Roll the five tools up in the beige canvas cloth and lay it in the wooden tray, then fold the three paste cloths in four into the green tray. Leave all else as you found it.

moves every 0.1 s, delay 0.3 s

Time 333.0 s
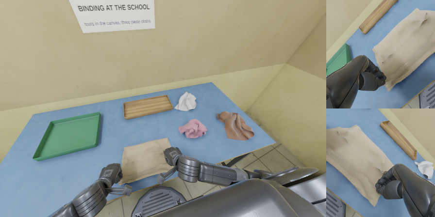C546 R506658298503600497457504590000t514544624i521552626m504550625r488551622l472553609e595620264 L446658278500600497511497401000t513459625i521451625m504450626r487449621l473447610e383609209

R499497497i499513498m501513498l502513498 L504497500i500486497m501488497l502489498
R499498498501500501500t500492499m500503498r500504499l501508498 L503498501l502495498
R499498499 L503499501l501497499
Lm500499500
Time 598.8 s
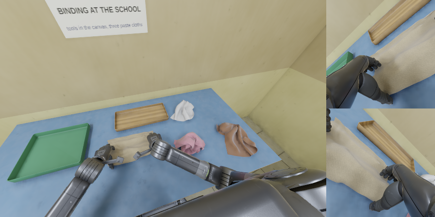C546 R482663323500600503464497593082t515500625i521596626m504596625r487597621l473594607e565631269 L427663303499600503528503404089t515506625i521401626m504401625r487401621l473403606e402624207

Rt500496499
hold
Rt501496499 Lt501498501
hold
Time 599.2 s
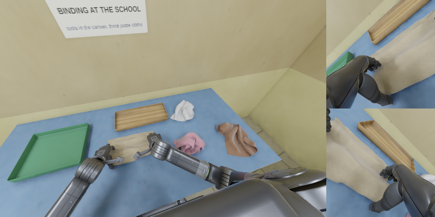C546 R482663323500600503464497593083t515498624i521596626m504596625r487597621l473594607e565631269 L427664303499600503528503404090t515506624i521401626m504401625r487401621l473402606e402624207

hold
Rt501498500
hold
Rt501499501 Lt501498501
Rt500500501
hold
Lt501498501
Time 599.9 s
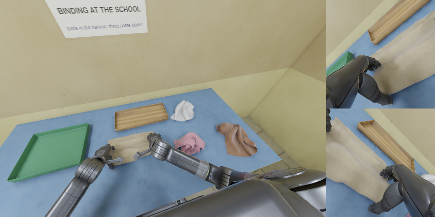C546 R482663323500600503464497593086t515495624i521596626m504596625r487597621l473594607e565631269 L427664303499600503528503404090t515506624i521401626m504401625r487401621l473402606e402623207

Rt500500499
hold
Rt500501499 Lt500498500
hold
hold
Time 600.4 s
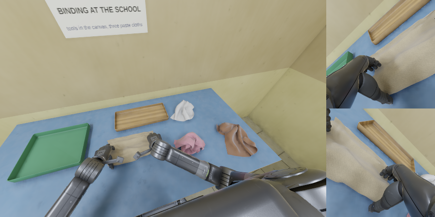C546 R482663323501600503464498593085t515496624i521596626m504596625r487597621l473594607e565631269 L427663303499600503528503404089t515505625i521401626m504401625r487401621l473402606e402624207

Rt500502501 Lt501498500
hold
hold
R501502500
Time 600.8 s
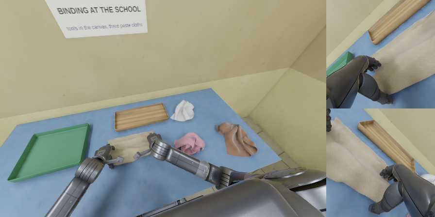C546 R482663322500600503464497593085t515496624i521596626m504596625r487597621l473594607e565631269 L427663303499600503528503404089t515505624i521401626m504401625r487401621l473402606e402624207

hold
hold
Rt501502500
hold
hold
Rt501503501 Lt501497500
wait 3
Lt501497501
hold
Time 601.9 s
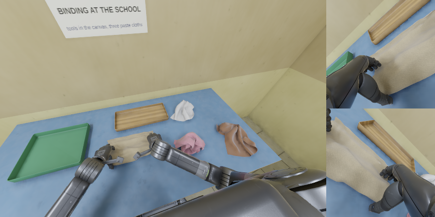C546 R482663322501600503464498593084t515497624i521596626m504596625r487597621l473594607e565631269 L427664303499600503528503404089t515505624i521401626m504401625r487401621l473402606e402624207

hold
hold
hold
Lt501497501
hold
Rt501503500
hold
hold
hold
R501502501
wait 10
Rt500503501
hold
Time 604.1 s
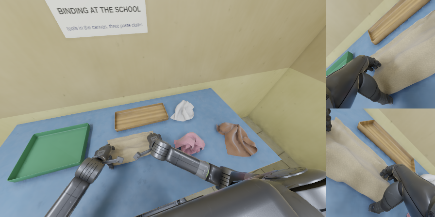C546 R482663322501600503464498593084t515497624i521596626m504596625r487597621l473595607e565631269 L427663303499600503528503404089t515505624i521401626m504401625r487401621l473402606e402624207

hold
hold
Lt500498501
hold
Rt500504501
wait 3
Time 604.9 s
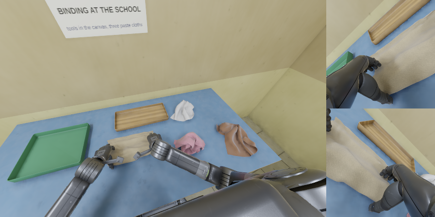C546 R482663322501600503464498593084t515497625i521596626m504596625r487597621l473595607e565631269 L427663303499600503528503404089t515505625i521401626m504401625r487401621l473402606e402624207

Rt500503500 Lt501498500
hold
Lt501499499
hold
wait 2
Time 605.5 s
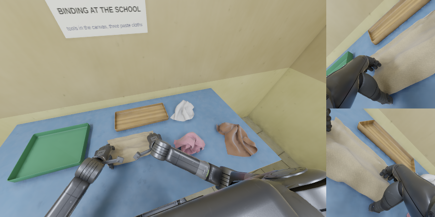C546 R482663322501600503464498593084t515497624i521596626m504596625r487597621l473595607e565631269 L427663303499600503528503404089t515505625i521401626m504401625r487401621l473402606e402624207

hold
R502503502
Lt501498501
hold
Rt500504500 Lt500497501
hold
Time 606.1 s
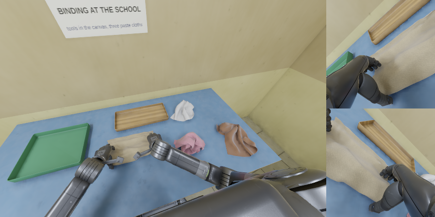C546 R482663323500600503464498593085t515497624i521596626m504596625r487597621l473595607e565631269 L427664303499600503528503404090t515506624i521401626m504401625r487401621l473402606e402624207

hold
Rt499505501
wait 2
Rt499507501i500499500m500497500r500496500l500496502 Lt500495501i500502500m500502500r500503500l500503501
Rt499511500i500493500m500492500r500491500l500491502 Lt500490500i500508500m500508500r500509500l500508503
Rt499513500i500489500m500488500r500487500l500488502 Lt500487500i500511500m500512500r500512500l500512503
Rt499513500i500490499m500488500r500487500l500489501 Li500510500m500512500r500512500l499513501
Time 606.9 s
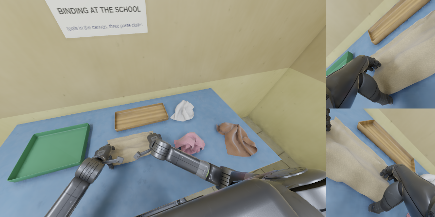C546 R482663323500600502464498593085t516497624i521596626m504596625r487597621l473595607e565631269 L427663303499600503528503404089t515505624i521401626m504401625r487401621l473403606e402624207

Rt500514501i500490500m500488500r500487500l500489500 Lt500487500i500510500m500512500r500512500
Rt500514501i500489500m500488500r500488500l500496500 Lt500486501i500511500m500512500r500512500
Rt500514500i500488500m500493500r500495500l500497500 Lt500486501i500511500m500512500r500512500
Ri500495500m500495500r500496500l500498500 Lt500487500i500511500m500505500r500505500l500504500
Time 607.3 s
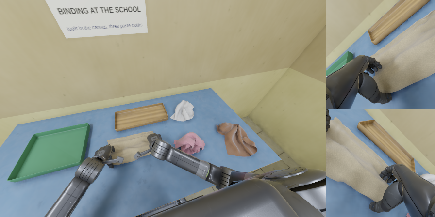C546 R482663323500600502464498593067t515502624i521585625m504584625r487582621l473581609e565631270 L427663303499600503528503404069t515497624i521413626m504414625r487414621l473419611e402624208

Rt500512500i500495500m500497500l500497500 Li500506500m500505500r500504500
Rt500513500 Lt501490500i500504500
Rt501505500r500495500l500494500 Lt501498500i500503500r500506500l500506500
Rt501511499i500495499m500498499r500494500l500494500 Lt501493499i500506499m500504499r500508500l500508500
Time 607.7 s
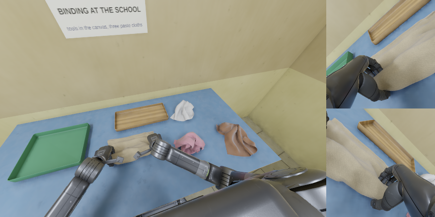C546 R482663323501600502464498593050t515509624i521574625m504574625r487574621l473576609e565631270 L427663304499600502528502404047t514488625i521426626m504425626r487426622l472423609e401624208

Rt501512499i500493499m500496499r500494500l500494500 Lt501489498i500508498m500505499r500508500l500508500
Rt501513499
Rt501511499i500496499m500497500r500497500l500497500 Lt501491499i500505499m500504500r500503500l500503500
Rt501510499i500496499m500496500r500496500l500497500 Lm500503500r500503500l500503500
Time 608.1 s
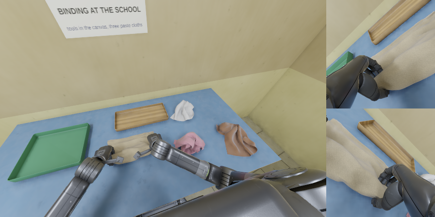C546 R482663323500600502464498593043t515512624i521570625m504571625r487568621l472570609e565631270 L427663304499600503528503404039t515485624i521431625m504429625r487432622l472431609e401624208

Ri500497500l500496500 Lt500498500r500503500l500503500
Rt500504500r500497500 Lt500500501i500501501m500502500r500504500l501504500
Rt500502500m500498500r500497500l500497500 Lt500501501
Rr500497500l500497500
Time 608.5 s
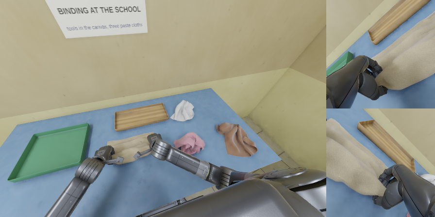C546 R482663323500600503464498593029t515521624i521564624m504567625r487564621l472566610e565631270 L427664303499600503528503404025t515476623i521437624m504434625r487437622l472435609e402624207

Rt500501500 Li500501500m500502500r500503500l500502500
Rr500498500 Li500501500l500502500
Rt500500501l500499500 Ll500502500
Li500501500r500501500l500502500
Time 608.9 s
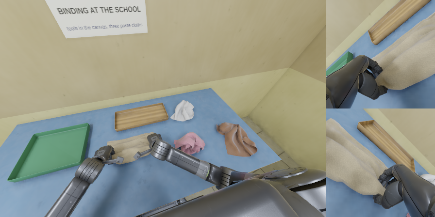C546 R482663323500600503464497593026t515522624i521563625m504564624r487560621l472562609e565631269 L427663304499600503528503404024t515476624i521438625m504436625r487441622l473439609e402624207

Ri500500501m500499501 Lm500501500r500501500
Rr500499500l500499500
Rt500501500i500499500l500498500 Li500501500
Rt500502500i500498500m500498500r500498500 Lr500501500l500501500
Rr500498500l500498500
Lt500500501
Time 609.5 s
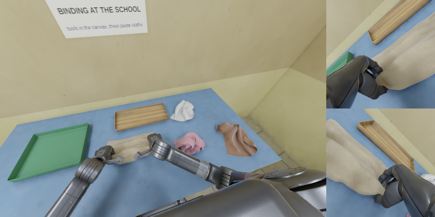C546 R482663323500600503464497593025t515522624i521562625m504563625r487558621l472559609e565631269 L427663304499600503528503404022t515476624i521439625m504438625r487444622l473442609e402624207

Ri500499500m500499500r500498500l500499500
Ri500499500m500499500l500499500 Li500501500m500501500
Rt500502500 Lt500499500r500501500l500501500
Ri500499500m500499500 Li500502500m500502500r500502500l500502500
Rt500503500i500499500m500499500r500499500l501499500
Li500502500
Ri500499500m500499500 Lt500498499m500501500r500501500l500501500
Ri500498500m500499500r500499500l500499500 Lt500498500
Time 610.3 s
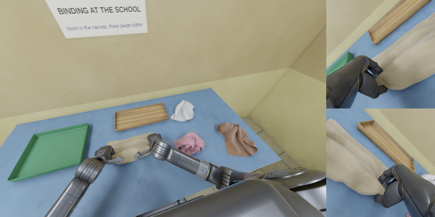C546 R482663323500600503464497593022t515523624i521560626m504560625r487555621l472557609e565631270 L427663304499600503528503404019t515475625i521441625m504440625r487446622l472444609e402624207

Rt500503500 Li500501500
Rm500499500l500499500
Rt500504500m500499500r500499500l500499500 Li500501500m500501501r500501500l500501500
Rt500506499i500498499m500498499l500499500 Lt500496499i500502499m500502500
Rt500511498i500495498m500497499r500498500l500498500 Lt500491498i500505499m500503500
R501503501t500514497i500494498m500496499 Lt501487498i500506499m500504499r500501500l500501500
R501502501 L500500501t501489498
R501501500i500497500 L500499500i500504499m500503499r500502500l500502500
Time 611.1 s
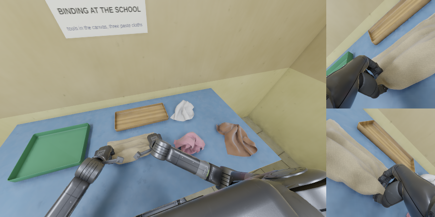C546 R482663323500600503464497593020t515523625i521558625m504558625r487553621l473555609e565631270 L427663304499600503528503404017t515475625i521443625m504442625r487447622l472446609e402624208

Rt500505499i500497500m500499500r500499500l500499500 Lt500495499i499504499m500503500r500503500l500503500
Rm500499500
Rm500498500r500498500l500498500 Lt500495499i499504499m500502500
R501500501t501504499i499496499m500497500l500498500 Lt500495499i500505499m500502500r500502500l500502500
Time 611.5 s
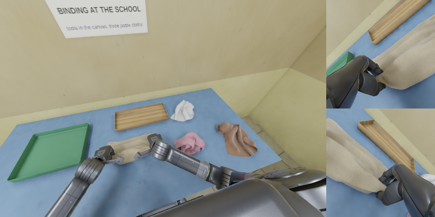C546 R482663322500600503464497593004t515535622i521553624m504555624r487551621l473554609e566631269 L427663303499600503528503404002t516464623i521448625m504446624r487449622l472447609e402623207

Rt501505499r500498500 Lt500494499i500506499
Lm500502500r500502500
Ri500496499m500498500r500498500l500499500 Lt501493498i500507498
Rt500506499i500495499l500498500 Lt501492498m500502500
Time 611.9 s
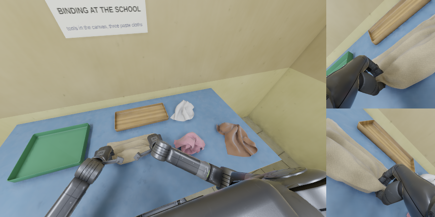C546 R483663322500600503464497593002t515536623i521552625m504553625r487549621l472551610e566631269 L427663303499600503528503404000t515463623i521448625m504449624r487452622l472450609e402623207

hold
Rm500498499r500499500 Li499507498m500502500
Rt501507498i500494498m500497499 Lm500502499
Lt501491497i499508497m500502499
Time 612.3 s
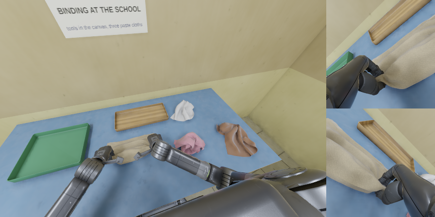C546 R483663322500600503464497593001t515536623i521552625m504552625r487548622l472550610e566631269 L427663303499600503528503404000t515463624i522449626m504450625r487453622l472451609e402623207

Lm500502499
Rt500508498
hold
hold
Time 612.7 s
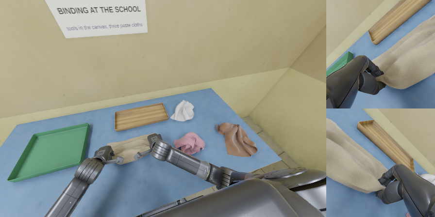C546 R483663322500600503464497593001t516536623i522551625m504551625r487547622l472549610e566631269 L427663303499600503528503404000t515464624i521449626m504452624r487453622l472451609e402623207

Ri499494498m500497499
hold
Rt501511496i499492497m500496498 Lt501488496i499509496m500502499
Rt502517494i499489496m501495498 Lt502482493i498513495m501504498
Rt502518493 Lt502481493
Ri498488495
Rt501519493m500494497
Lt503480493i500513495
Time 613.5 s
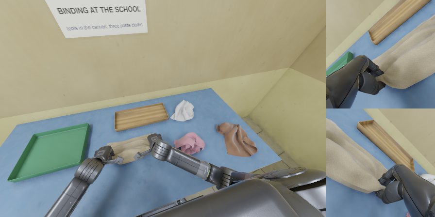C546 R483663322500600503464497593000t516536624i522551626m504550625r487547622l472549610e566631269 L427663303499600503528503404000t515463624i521449626m504453624r487453622l472451609e402623207

Ri499488495
hold
Li496513494m500504498
Lt502480492
hold
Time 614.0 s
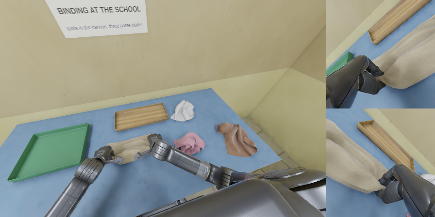C546 R483663322500600503464497593000t515536624i521551626m504550625r487547622l472549610e566631269 L427663303499600503528503404000t515463624i524450626m505453624r487453622l472451609e402623207

Rt502519493 Li501515494
hold
hold
hold
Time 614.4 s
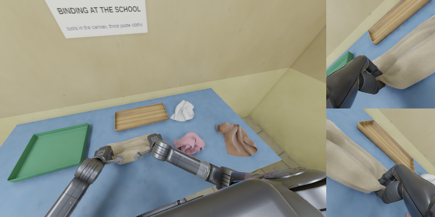C546 R483663322500600503464497593000t515536624i522551626m504550625r487547622l472549610e566631269 L427663303499600503528503404000t514462624i517449626m505453624r487453622l472451609e402623207

hold
R500494500 L502493501
R500486500 L503486501
R498480501i498487495 L503481502
R498479501 L502481501
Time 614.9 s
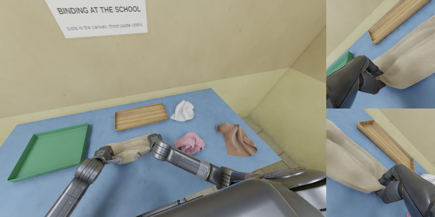C546 R483662322501600503464497593000t516536624i522551626m504550625r487547622l472549610e566631269 L427663303499600503528503404000t515462624i521449626m505453624r487453622l472451609e402623207

R498480501e495498509 L501480502
R499481501m501494498 L500480502
R500487501 L500486501
R500494500t502520493i499487495
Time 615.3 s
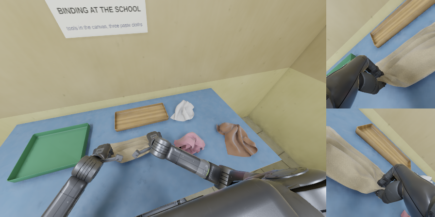C546 R482655322501600503464497593000t515536624i521551626m504550625r487547622l472549610e564630271 L428656303499600503528503404000t515462624i521450626m505453624r487453622l472451609e401623209

Rm500494497
hold
Ri499486495m500493497
Rt502521492
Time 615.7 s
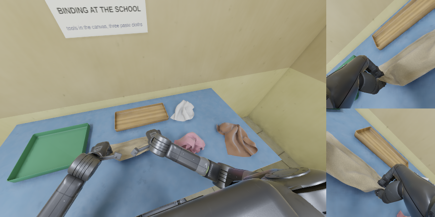C546 R482652322501600503464497593000t515536624i521551626m504549626r487547622l472549610e563630272 L428652303499600503528503404000t515462624i521450626m505453624r487453622l472451609e400623210

L501499501
R501499501 L501499502
hold
hold
hold
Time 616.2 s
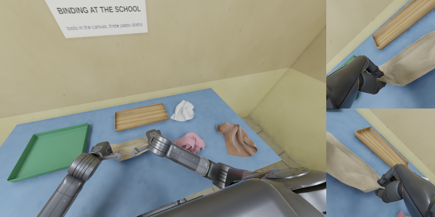C546 R482652322501600503464497593000t516536624i522551626m503549626r487547622l472549610e563630272 L428652303499600503528503404000t515462624i521450626m505453624r487453622l472451609e400623210

hold
R504489508 L504490507
R508479517 L508480516500501500500
R515474533 L514475531500502500500
R520478545 L518478543499503500500
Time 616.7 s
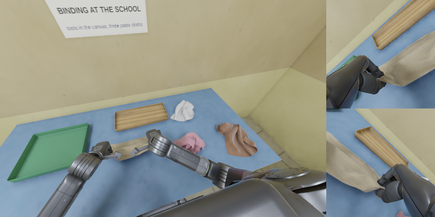C546 R482651323501600503464497593000t516536624i523551626m503548626r487547622l472549610e563630273 L429651304499600503528503404000t515462624i521450626m505453624r487453622l472451609e401623212

R521485556 L519484554e516500560
R517490560 L517489559500502500500
R512496561 L512496560500502500500
R506498560500500500500 L507500560
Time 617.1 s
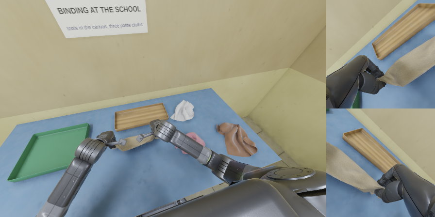C546 R489642339501600503464497593000t516536624i523551626m503548626r487547622l472549610e565625282 L435643319499600502525502403000t515462624i521450626m505453624r487453622l472451609e406625231

R499502560 L499503561500502500500
R493504558500500500500 L493504561500502500500
R491505551499500500500 L489506554
R491504542499500500500 L489506544500501499500e502479532
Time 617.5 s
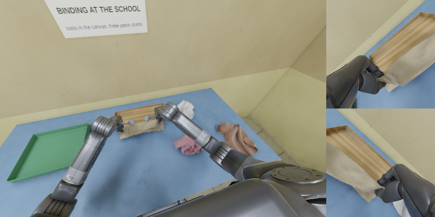C546 R491642363501600502464498593000t516536624i523551626m503548626r487547622l472549610e562619293 L438643343499600501523501403000t515462624i521450626m505453624r487453622l472451609e413621251

R492503530 L491504531e495480524
R492502519500500500500 L492501520500500500500e494484517
R495501509 L495500508e498492508
L498499502
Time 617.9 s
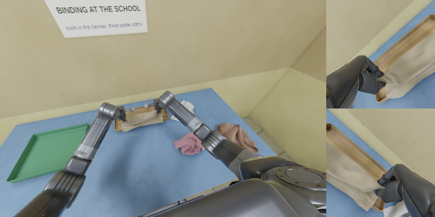C546 R489644379501600500464500593000t516536624i523551626m503548626r487547622l472549610e556614300 L435645360500600500521500402000t515462624i521450626m505453624r487453622l472451609e416615261

hold
hold
hold
hold
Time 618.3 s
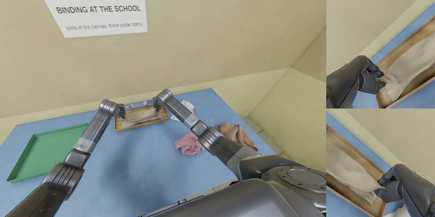C546 R487645383501600500464500593000t516536624i523551626m503548626r487547622l472549610e552612303 L433646364500600500521500402000t515462624i521450626m505453624r487453622l472451609e414610266

hold
R500498498 L499499497
hold
hold
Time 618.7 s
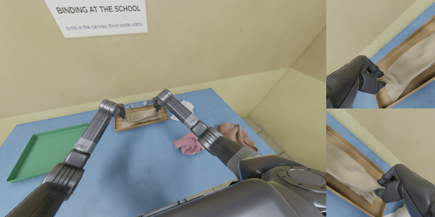C546 R487645383501600500464500593000t516536624i523551626m503548626r487547622l472549610e552612303 L433646364500600500521500402000t515462624i521450626m505453624r487453622l472451609e414610266

L500498499
hold
hold
hold
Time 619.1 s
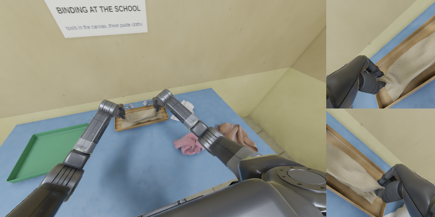C546 R487645382501600500464500593000t516536624i523551626m503548626r487547622l472549610e552612303 L433646363500600500521500402000t515462624i521450626m505453624r487453622l472451609e414611266

R499503503504500501500 L499504504504500501500
R497510509508500502500 L498511509508500502500
R496518513512500503500 L496518514512500503500
R495520515514500504500 L495520516515500504500
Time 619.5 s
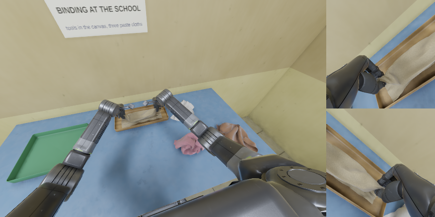C546 R487645383501600502464498593000t516536624i523551626m503548626r487547622l472549610e552612302 L433646364499600501521501402000t515462624i521450626m505453624r487453622l472451609e414611266

R496520513516500505500 L495520513516500505500
R498518510517500505500e502511487 L495519508516500505500
R499515506516500505500 L496515504515500504500
R500512503513500504500 L498511502513500503500t502481493
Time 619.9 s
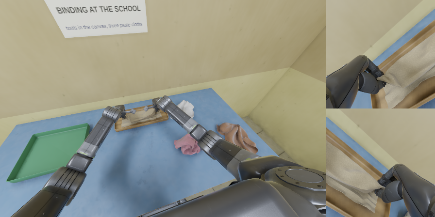C546 R485653390496598519464481591000t516537624i523551626m503549626r487547622l472549610e551615299 L431655371494598519521520404000t515462624i521450626m505453624r487453622l472451609e416614262

R500509501509500503500 L499508501510500503500
R501506501506500502500 L499505500507500502500
R501502500504500501500 L499502499504500501500
hold
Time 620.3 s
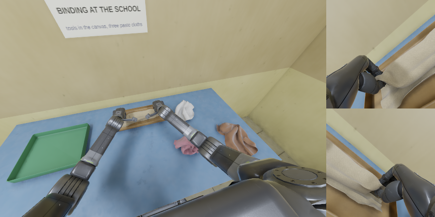C546 R484658393491593536466463586000t516537624i523551626m503549626r487547622l472549610e552619294 L430660374490593536519537409000t515462624i521450626m505453624r487453622l472451609e419619258

L500499499
R500499500
hold
hold
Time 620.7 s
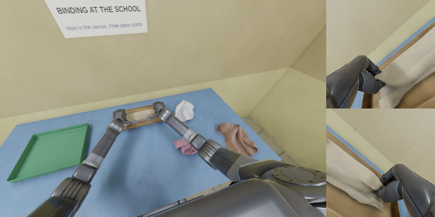C546 R485659393490591540466460585000t516537624i523551626m503549626r487547622l472549610e551620292 L429661374489591539519540410000t515461624i521450626m505453624r487453622l472451609e420620257

hold
hold
hold
hold
hold
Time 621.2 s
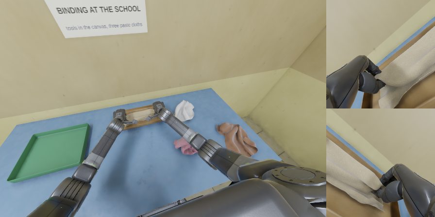C546 R484659393490591539466460585000t516537624i523551626m503549626r487547622l472549610e551620293 L429661374489591539519540410000t515461624i521450626m505453624r487453622l472451609e420620257

hold
hold
hold
hold
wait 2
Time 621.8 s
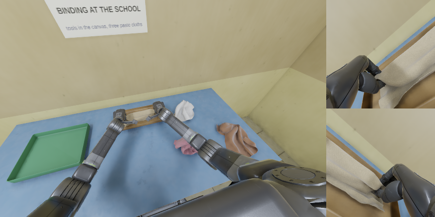C546 R484659393490591539466460585000t516537624i523551626m503549626r487547622l472549610e551620293 L429661374489591539519540410000t515461624i521450626m505453624r487453622l472451609e420620257

hold
hold
hold
hold
hold
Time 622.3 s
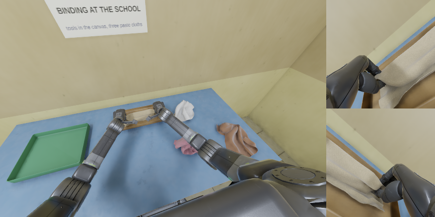C546 R484659393490591539466460585000t516537624i523551626m503549626r487547622l472549610e551620293 L429661374489591539519540410000t515461624i521450626m505453624r487453622l472451609e420620257

hold
hold
hold
hold
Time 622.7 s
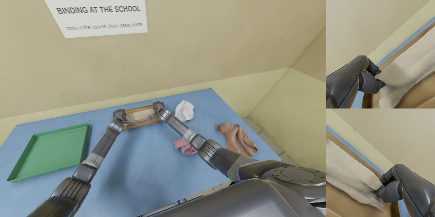C546 R484659393490591539466460585000t516537624i523551626m503549626r487547622l472549610e551620293 L429661374489591539519540410000t515461624i521450626m505453624r487453622l472451609e420620257

hold
hold
hold
hold
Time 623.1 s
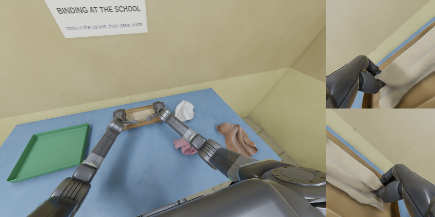C546 R484659393490591539466460585000t516537624i523551626m503549626r487547622l472549610e551620293 L429661374489591539519540410000t515461624i521450626m505453624r487453622l472451609e420620257

hold
hold
hold
hold
hold
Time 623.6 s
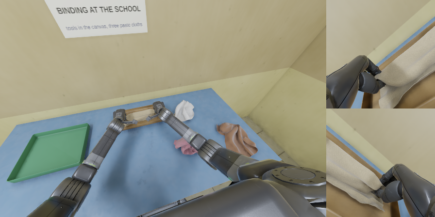C546 R484659393490591539466460585000t516537624i523551626m503549626r487547622l472549610e551620293 L429661374489591539519540410000t515461624i521450626m505453624r487453622l472451609e420620257

hold
hold
hold
hold
